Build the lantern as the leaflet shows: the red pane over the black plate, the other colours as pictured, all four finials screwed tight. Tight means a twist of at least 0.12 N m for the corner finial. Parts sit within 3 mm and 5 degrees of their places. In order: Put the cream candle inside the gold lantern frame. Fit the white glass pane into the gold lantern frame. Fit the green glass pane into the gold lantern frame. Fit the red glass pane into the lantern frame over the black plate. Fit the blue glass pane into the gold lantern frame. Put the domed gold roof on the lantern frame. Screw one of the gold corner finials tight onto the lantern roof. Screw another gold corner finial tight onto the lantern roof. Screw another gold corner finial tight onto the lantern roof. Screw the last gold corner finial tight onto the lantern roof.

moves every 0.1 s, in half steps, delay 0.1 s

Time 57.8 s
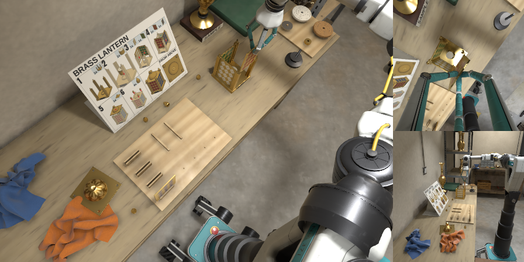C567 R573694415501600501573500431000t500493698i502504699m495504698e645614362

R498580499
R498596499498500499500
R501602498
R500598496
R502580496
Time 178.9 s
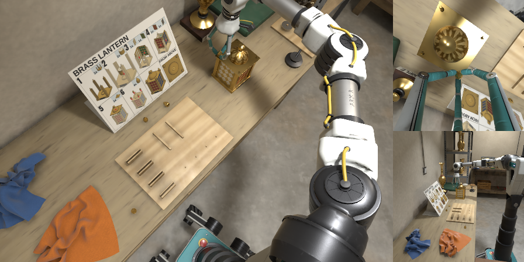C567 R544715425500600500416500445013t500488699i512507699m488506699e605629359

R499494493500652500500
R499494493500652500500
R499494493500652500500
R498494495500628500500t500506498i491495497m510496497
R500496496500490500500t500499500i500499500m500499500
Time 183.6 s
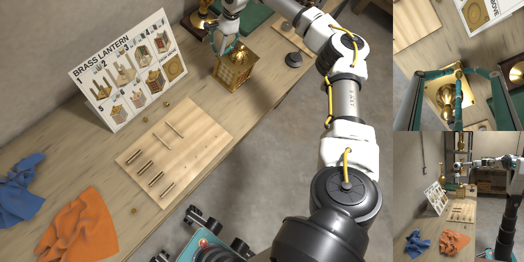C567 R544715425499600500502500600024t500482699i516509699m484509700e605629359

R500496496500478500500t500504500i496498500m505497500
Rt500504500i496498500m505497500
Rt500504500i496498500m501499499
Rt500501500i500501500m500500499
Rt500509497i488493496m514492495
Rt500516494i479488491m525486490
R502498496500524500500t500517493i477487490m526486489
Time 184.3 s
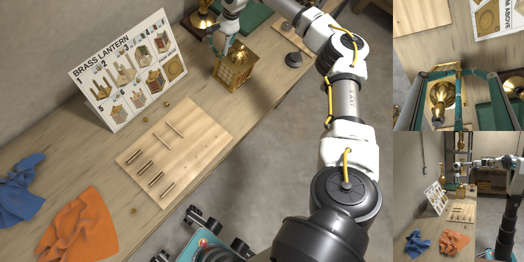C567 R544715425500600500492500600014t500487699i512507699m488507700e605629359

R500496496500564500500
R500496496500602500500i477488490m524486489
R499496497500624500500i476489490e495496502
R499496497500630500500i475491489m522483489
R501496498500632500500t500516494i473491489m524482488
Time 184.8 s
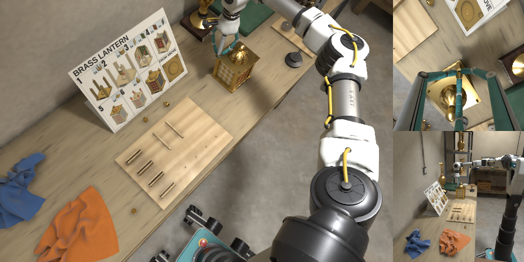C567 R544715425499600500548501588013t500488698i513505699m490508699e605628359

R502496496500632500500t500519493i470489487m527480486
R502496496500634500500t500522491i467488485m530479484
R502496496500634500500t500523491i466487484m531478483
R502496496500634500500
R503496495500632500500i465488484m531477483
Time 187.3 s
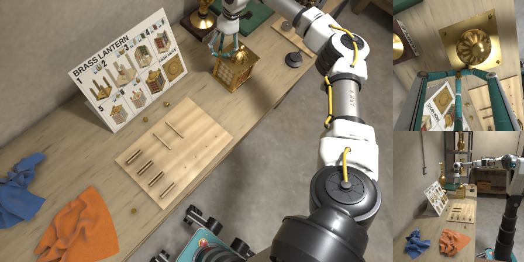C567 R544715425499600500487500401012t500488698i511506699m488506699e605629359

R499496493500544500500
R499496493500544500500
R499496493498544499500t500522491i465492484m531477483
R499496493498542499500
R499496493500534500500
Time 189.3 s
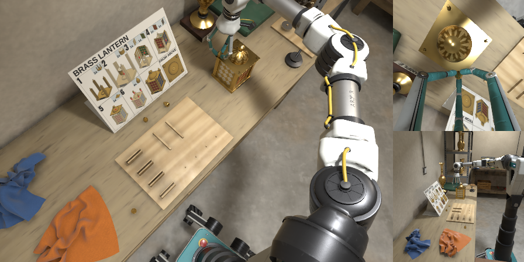C567 R545715425499600500440500420012t500488698i511504698m489508700e605629359

R500496496500480500500t500504499i492500498m506494498
Rt500499500i501500500m500501500
Rt500499500i501500500m500501500
Rt500499500i502501500m499501500
Rt500498500m499501500
Rt500494500i505504500m494503500
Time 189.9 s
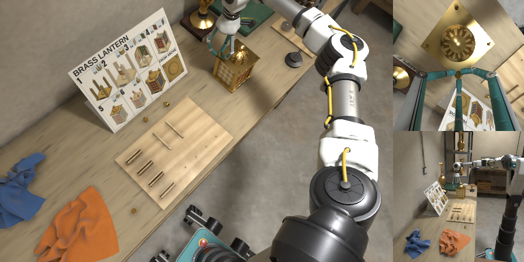C567 R544715425499600500447499415018t500485699i514505699m486509700e605630359

Rt500493500i504504500m495502499
Rt500496500i503504500
Rt500499501
Rt500500501
R501496498
Rm500499500
hold
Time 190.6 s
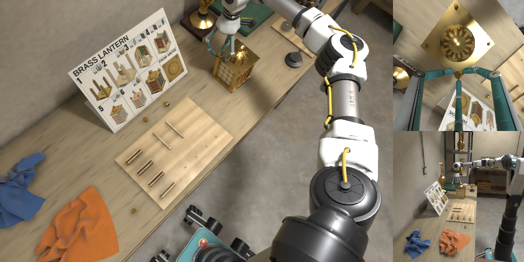C567 R545715425499600500447500415030t500479700i518510699m482511699e605630359

hold
R502474496
R497450492502496501500t500498500i502501500m499501500
R479436479500484500500
R453444459500468500500
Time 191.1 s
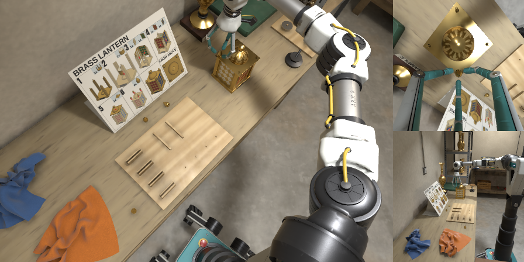C567 R544709424499600500449500414032t500477700i520511699m481511699e606628359

R423476440498450499500m499500500
R402508427498438499500
R395534419496432500500
R394548416496428500500
R396556417496426500500
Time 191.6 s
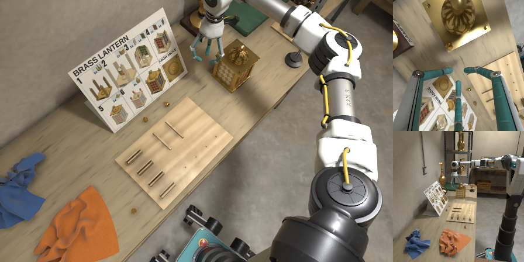C567 R525711410500600498490498401033t500477700i520511699m480511699e598631360

R397562420496424498500
R397566420496424498500
R399568421496426498500
R402574423496428498500
R409576426496432498500
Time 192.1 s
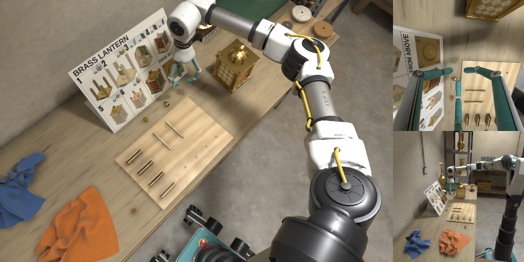C567 R503725394503600496543495410033t500477700i520511699m480511699e582639361

R425574440499444497500
R443566454498456499500
R467550472500474500500
R487534485
R498518495
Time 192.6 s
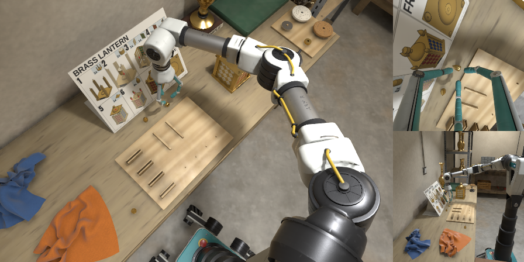C567 R492739385506600496568493427033t500477700i520511699m480511699e570646358

R502508496
hold
hold
hold
R496512503504496504500t500499500i501501500m499501500
R494526508507492508500
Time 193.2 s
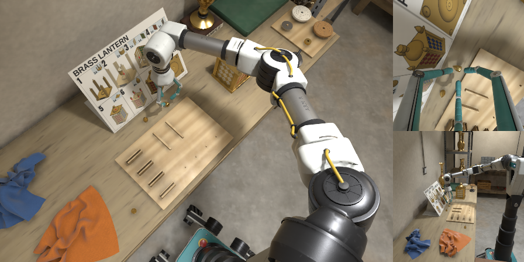C567 R492740385506600496568493427033t500477700i520511699m480511699e570647358

R494542508506490510500t500499500
R497546505506492510500
R500546500
R501538498
R502524496
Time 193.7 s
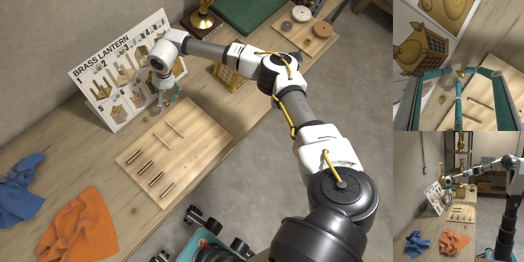C567 R491749387500600500572500431036t500475700i521512699m479512699e571650357

R499512497
hold
hold
hold
Rt500505500i496498500m504498500
hold
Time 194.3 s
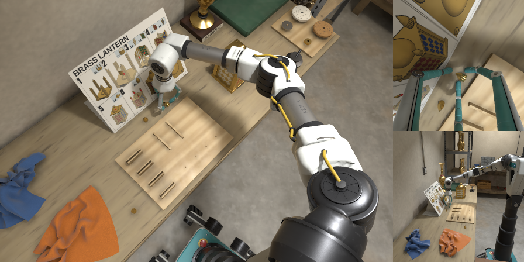C567 R490752387500600500572500431036t500476700i521512699m479512699e570651357

Rt500505500m504498500
Rt500504500i497498500m504498500
R502498496t500501500i499499500m501499500
Rt500505498i494496498m506496498
Rt500501500i499500500m501499500
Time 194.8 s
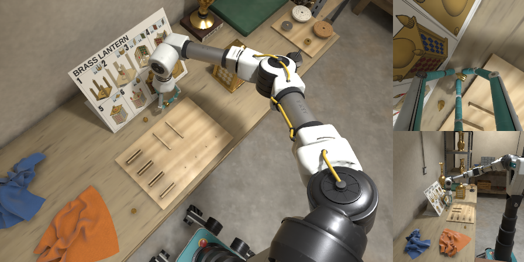C567 R490752387500600500572500431023t500483699i516509699m485509699e571651357

Rt500502500i498499500m503499500
Rt500504499i494497498m507497498
hold
Rt500505499i493497498m507497498
Ri492498498m507497498
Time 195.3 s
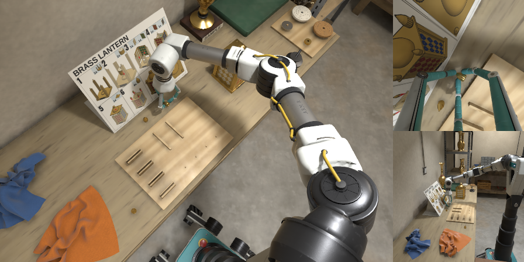C567 R491752387500600500572500431016t500487698i514507698m487507699e571651357

Rt500503499
Rt500501500i494499499m506498499
Rt500499500i496500499m504500499
Ri497500499m503500499
R499494497t500498501i498501500m502501500
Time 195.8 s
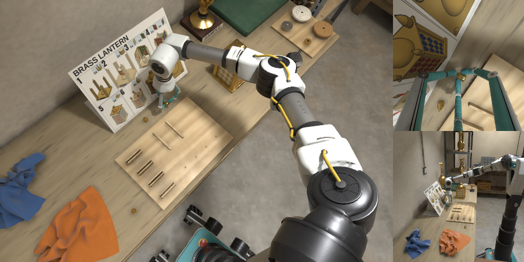C567 R491752387500600500572500431016t500487698i514507699m487507699e571651357

R499476497i498500500m502500500
R502458496500496500500t500501500i496499499m504499499
R507450495503480504500t500498500i499500500m500501500
R514458494505460507500
R499506497500504500500
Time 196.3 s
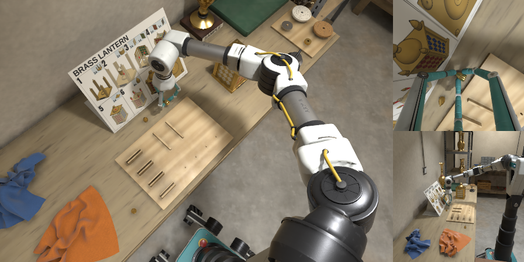C567 R491746387499600501576502435019t500485699i515508699m486508700e575648358

R494520499497520496500i498500500
hold
Rm501500500
Ri498500500
Rm502500500
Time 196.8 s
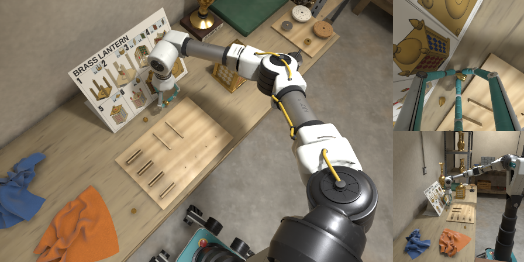C567 R490749387500600500573500432021t500484699i515508700m485509700e571650357

Ri498500500
hold
R502496496m502499499
Ri497499499m503499499
Rt500502500i496498499m504498499
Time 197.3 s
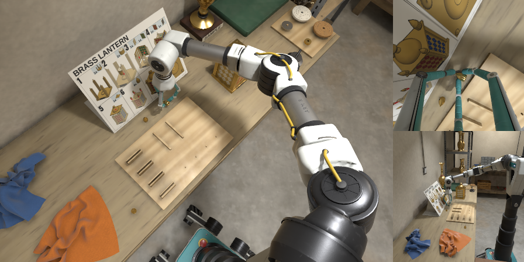C567 R490749387500600500573501432020t500484699i514508700m485508700e572650357

Rt500506498i491495497m509495497
Ri491495497
Ri491496497
Rm509497497
hold
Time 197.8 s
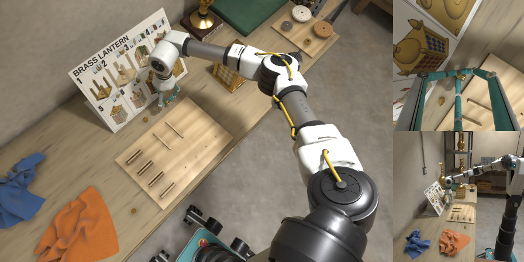C567 R491749387500600500573500432015t500488698i513505699m486506699e572650357

Ri491498497
hold
hold
R502480496502490501500
R504466496503478504500i491499497
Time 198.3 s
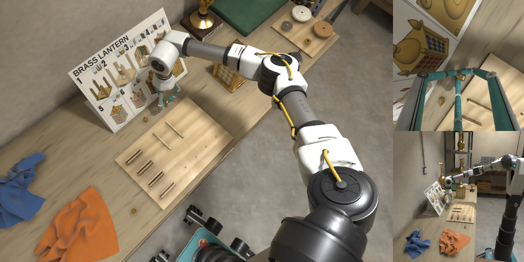C567 R491749387500600500573501432014t500488698i513505699m486506699e572650357

R514460494505460507500
R522466491506446510500
R529476490507434512500
R531482491506430514500
R531488491504430515500
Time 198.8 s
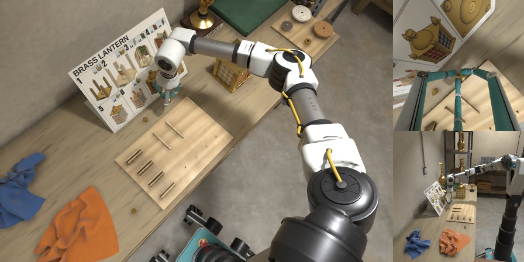C567 R494742386493600503591508460014t500488698i513506699m486506699e583646359

R530488493504430515500t500501500
R530492493501430516500
R530492493500428518500
R530494493497428516500
R529494494497428516500
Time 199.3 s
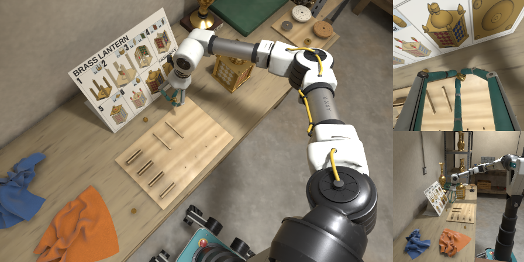C567 R499741385481598498597520511015t500488698i513506699m486506699e595643358

R529496494495430515500
R529496496495430515500
R529498494493430514500
R529498496491428513500
R529500496489428513500
